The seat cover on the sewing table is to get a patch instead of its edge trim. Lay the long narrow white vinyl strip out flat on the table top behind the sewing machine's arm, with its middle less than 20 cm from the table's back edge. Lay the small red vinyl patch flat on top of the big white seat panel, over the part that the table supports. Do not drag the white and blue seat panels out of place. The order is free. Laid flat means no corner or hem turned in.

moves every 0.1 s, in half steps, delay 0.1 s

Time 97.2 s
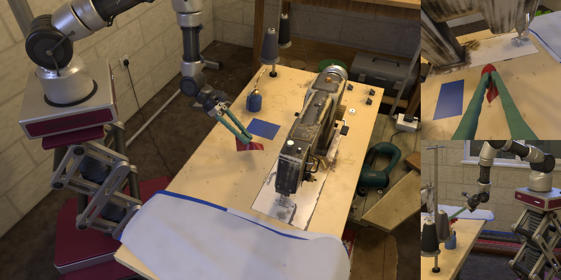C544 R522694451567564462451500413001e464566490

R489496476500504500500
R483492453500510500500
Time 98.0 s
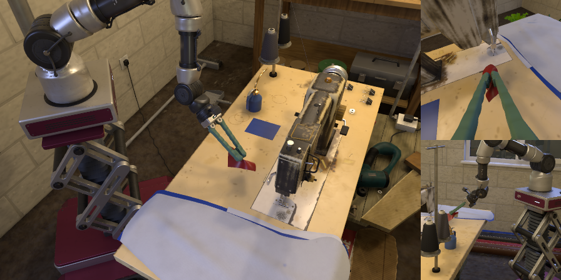C544 R512691423557564449434500425001e466564474

R454494404498522501500
R452496403498522501500
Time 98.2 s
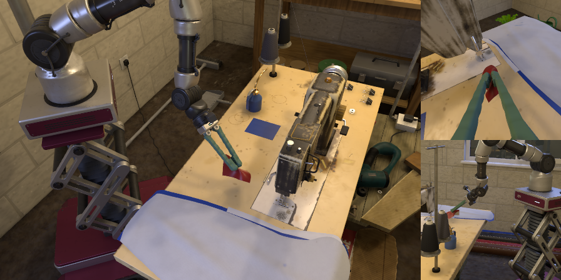C544 R508690412553564444427500431001e466563468

R449498406500524500500
R448500408500524500500e508522469
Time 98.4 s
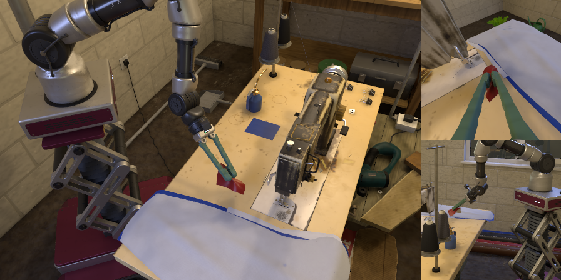C544 R503690402548564440422500438001e466564462

R443502408500524500500e509524471
R441502409500522500500
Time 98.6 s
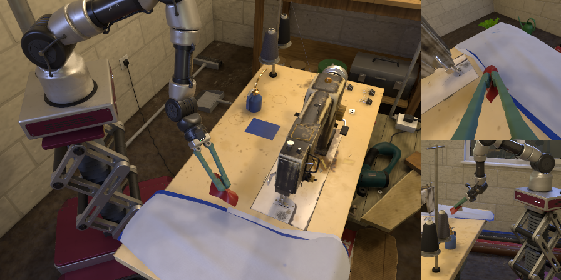C544 R498690392542564436417500445001e467565457

R439504409500522500500
R438506412498522501500
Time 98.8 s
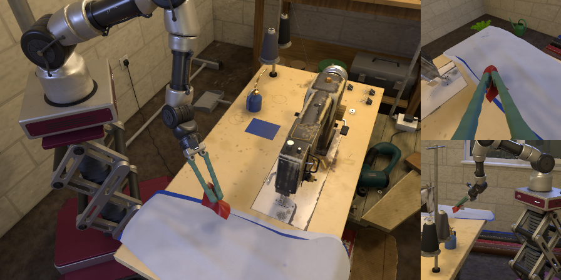C544 R491691383537564433412500452001e466566450

R439508414498524501500
R439512420500522500500
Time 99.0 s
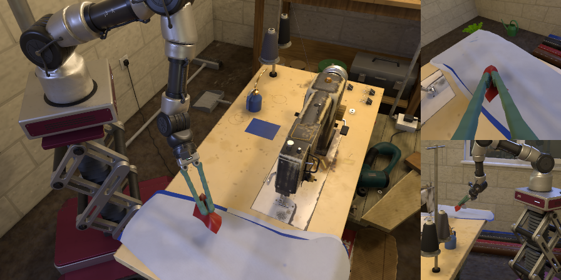C544 R485692373531564430408500460001e466567444

R453530441500516500500e513548483
R470546464500510500500e521564499
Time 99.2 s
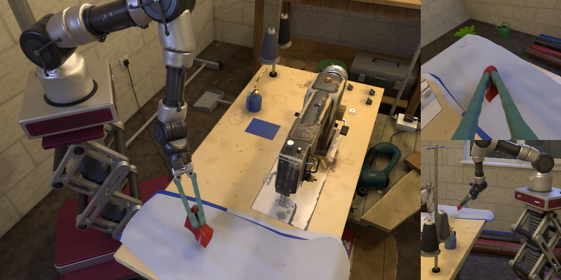C544 R479693365525564428406500467001e466571439

R486550484e522566509
R494544494
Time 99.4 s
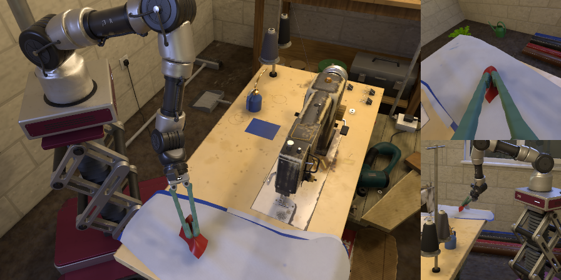C544 R477699362523564427405500470001e467576437

R496532499
R496520501
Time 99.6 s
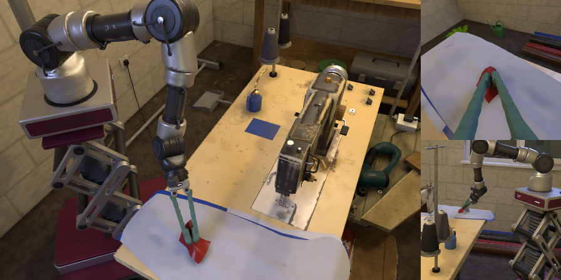C544 R477704362523564427405500470001e468580436

R496510499
hold
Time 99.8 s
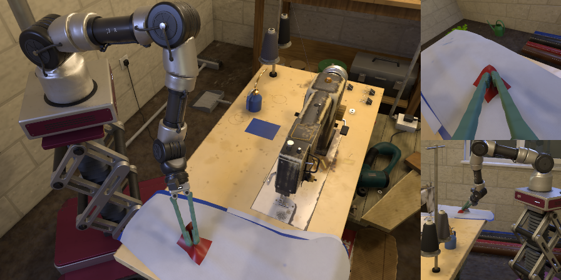C544 R477706362523564427405500470001e468582436

hold
hold
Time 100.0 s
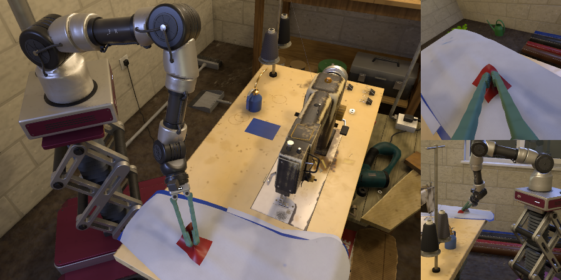C544 R477706362523564427405500470001e468582436

R497498499
hold
R497498499500500500540
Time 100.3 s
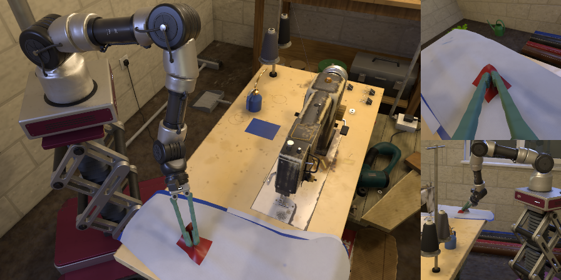C544 R477706362523564427405500470001e468582436

R496498499500500500540
R495496498500500500534
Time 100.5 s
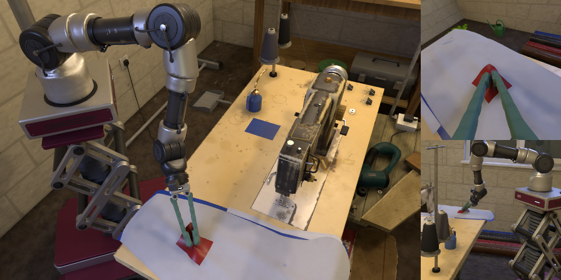C544 R477706362523564427405500470018e468582436

R495484498
R497470497
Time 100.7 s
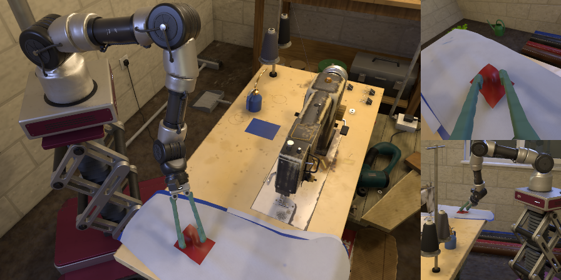C544 R477706362523564427405500470042e468580436

R497456499
R496454499
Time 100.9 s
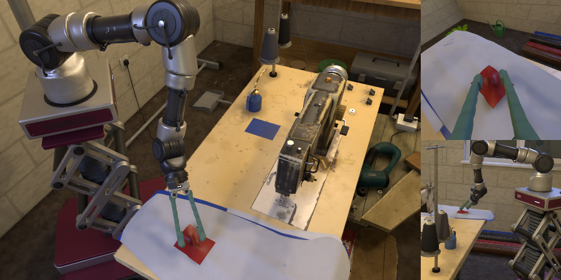C544 R477702362523564427405500470042e467576436

R496470499
hold
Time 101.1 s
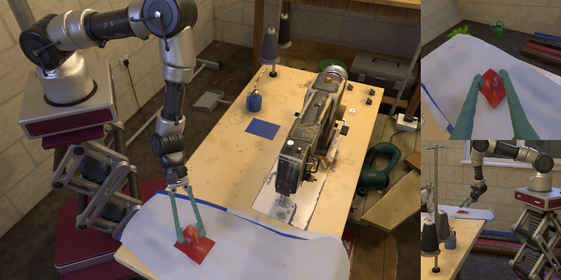C544 R477697362523564427405500470042e466572437

hold
hold
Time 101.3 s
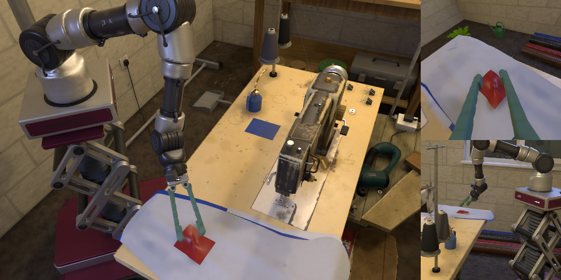C544 R477697362523565427405500470042e466572437

R495498498498502501460
R496500495498502501460
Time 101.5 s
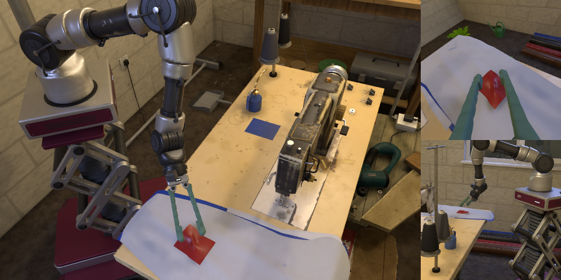C544 R477697362523564427405500470042e466572438

R499514492500500500461
R497528486
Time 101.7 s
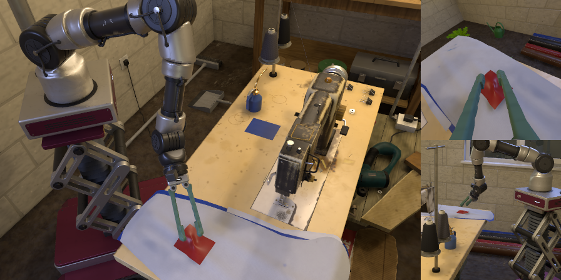C544 R477697362522564427404500471004e466574437

R496538489
R496544495e520558520
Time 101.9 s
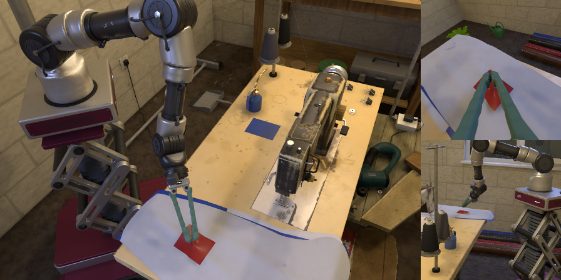C544 R477701360522564427404500471000e467578435

R497538499
R496526499
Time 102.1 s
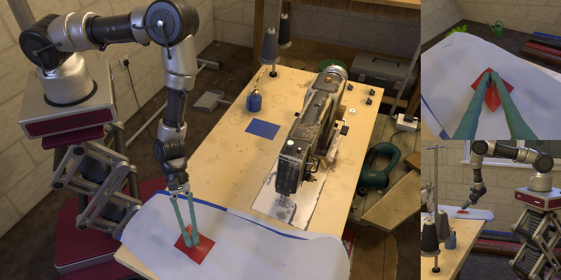C544 R477706360522564427404500471000e468583436

R495512498
hold
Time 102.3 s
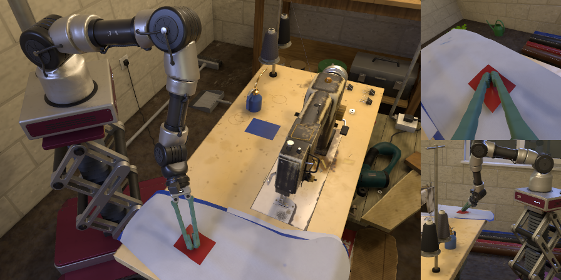C544 R477708360522564427404500471000e468584435

hold
hold
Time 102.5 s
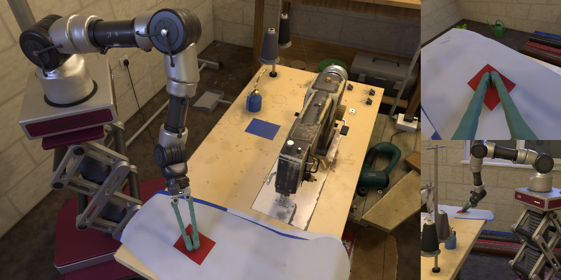C544 R477708360523564427404500470000e468584435

R497488499
R501476502
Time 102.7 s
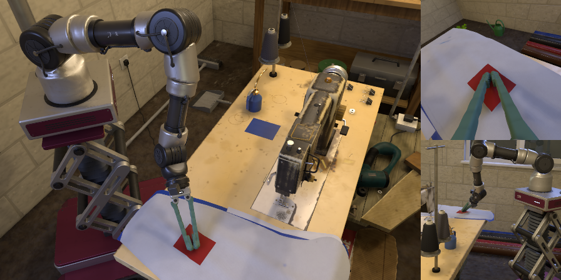C544 R477708360522564427404500471000e468584435

R516468515502498495500
R533468533504496492500
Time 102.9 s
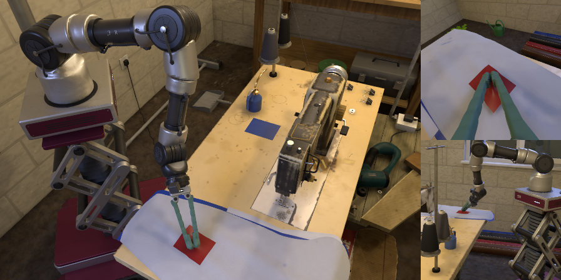C544 R478705361523564427405500470000e467580436

R547472549507494489500
R559480562508494487500
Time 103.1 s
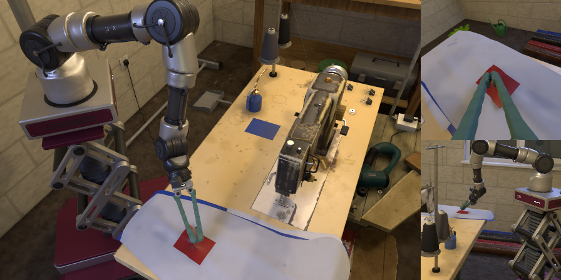C544 R483702365527565429405504468000e467575438

R560488565508494487500
R558496566508494487500e513502553
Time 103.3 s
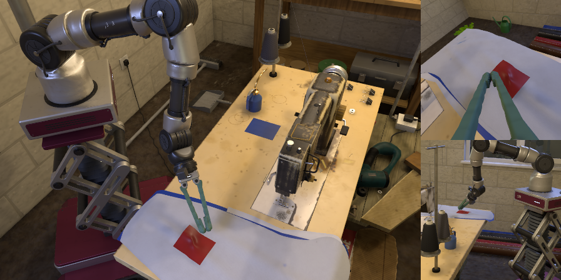C544 R490700373532566431406510467000e467573442

R559502568506494487500e517514558
R556508567507494489500e517520558
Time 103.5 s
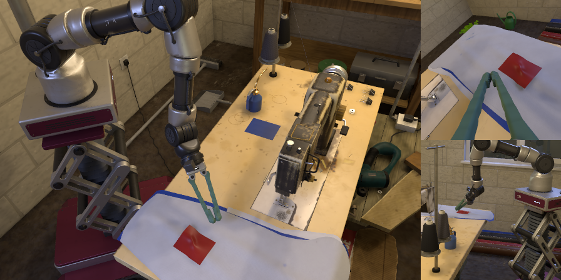C544 R496700380536566434408516465000e468573446

R552516560505496492500e517528551
R544522546504496492500e517536541
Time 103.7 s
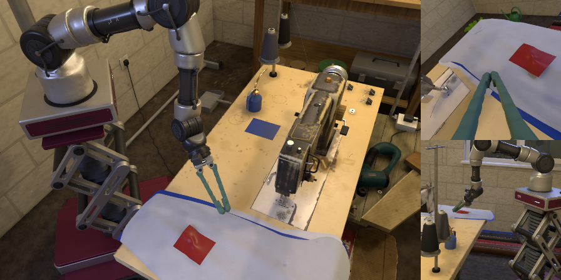C544 R503701388540566436409520463000e469574450

R529520521
R513516500501498497500
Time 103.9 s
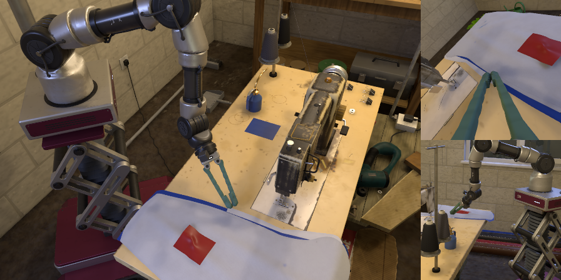C544 R508704392542566437410522463000e470576452

R502510493
R496502495
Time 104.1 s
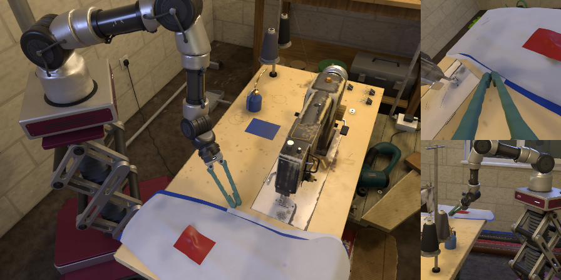C544 R509706392543566438410523463000e470578451

hold
hold
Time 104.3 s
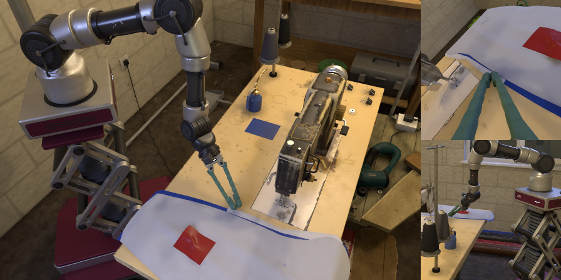C544 R509706392543566438410523462000e470578450

R497500497
R499504498
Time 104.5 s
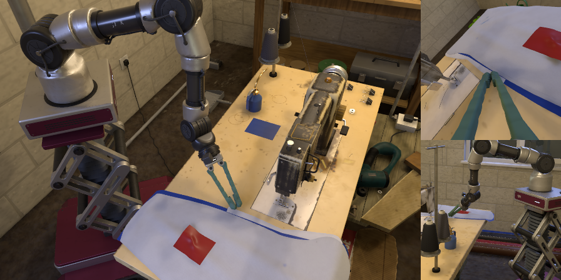C544 R509706392543566438410523462000e470578450

R497508499
R497508499
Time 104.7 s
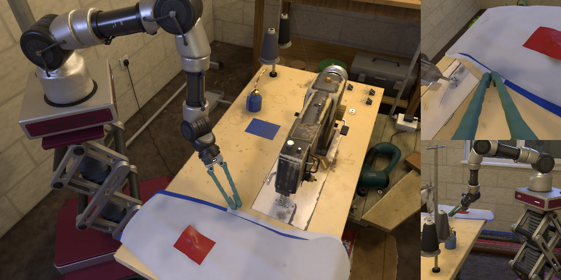C544 R509707392543566438410523462000e470579450

R495508498
R495506498
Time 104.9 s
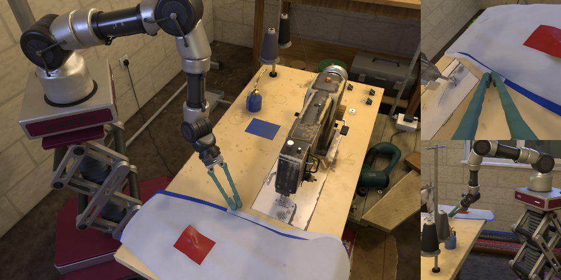C544 R509708392543566438410523462000e471580450

R495504498
hold
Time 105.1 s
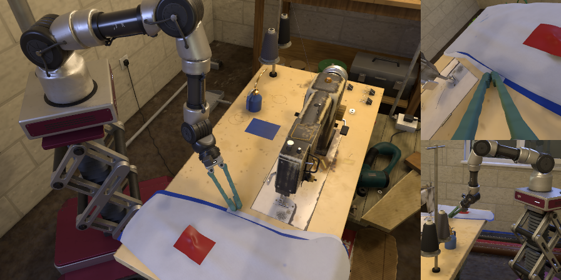C544 R509708392543565438410523462000e471580450

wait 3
R496498501
R494498506
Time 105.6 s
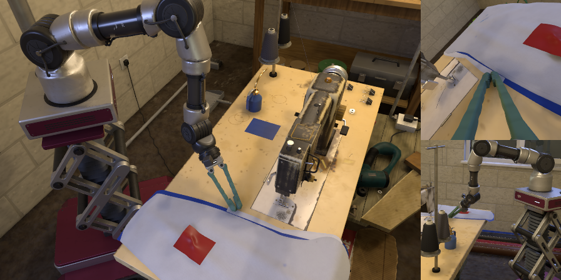C544 R509708392543565438410523462000e471580450

R493500511
R492498513
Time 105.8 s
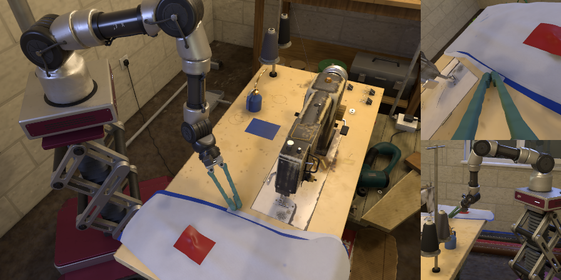C544 R509708393543566438410523462000e471580451

R491498516
R492498518
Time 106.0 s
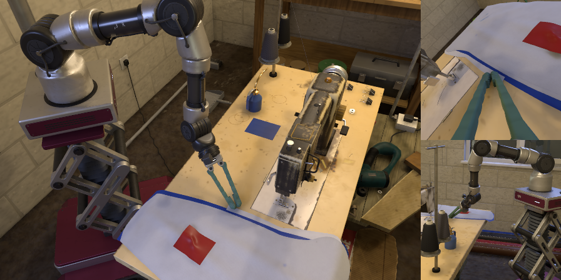C544 R508708395543566438410523462000e471580453

R494500513
hold
